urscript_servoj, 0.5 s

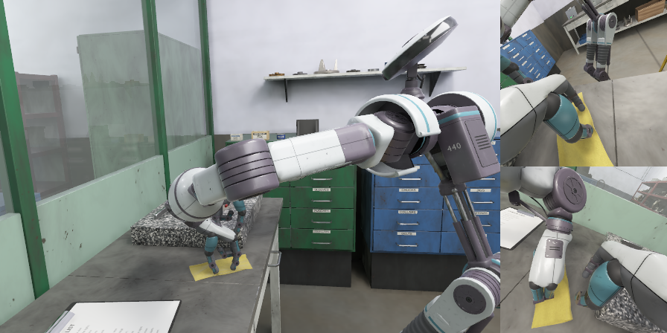R joints 96 -12 -89 90 -136 67 -112, 485 493 952, -13 16 -98, 74 68 1, 21, tips 22 29 153, 22 87 155, 9 54 92. L joints -38 87 39 100 120 -81 -107, 406 564 861, -8 3 -100, 29 96 0, 21, tips 22 -29 153, 22 -87 154, 9 -54 93. Torso joints 472. Camera -533 1104 1401, 80 -56 -19, -58 -81 -4
servoj([1.6777, -0.2177, -1.5551, 1.5748, -2.3711, 1.1731, -1.9555]) # right
rq_move(209) # right
set_thumb([0.022, 0.029, 0.153]) # right
set_index([0.022, 0.087, 0.155]) # right
set_middle([0.009, 0.054, 0.092]) # right
servoj([-0.6695, 1.5133, 0.6866, 1.7494, 2.1027, -1.4134, -1.8616]) # left
rq_move(210) # left
set_thumb([0.022, -0.029, 0.153]) # left
set_index([0.022, -0.087, 0.154]) # left
set_middle([0.009, -0.054, 0.093]) # left
set_torso([0.472])

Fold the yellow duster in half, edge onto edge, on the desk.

servoj([1.6803, -0.2207, -1.5668, 1.5468, -2.3162, 1.1041, -2.0712]) # right
set_thumb([0.021, 0.029, 0.153]) # right
servoj([-0.6780, 1.6170, 0.6360, 1.7673, 2.0651, -1.4825, -2.1277]) # left
rq_move(207) # left
set_thumb([0.019, -0.029, 0.153]) # left
set_index([0.021, -0.090, 0.155]) # left
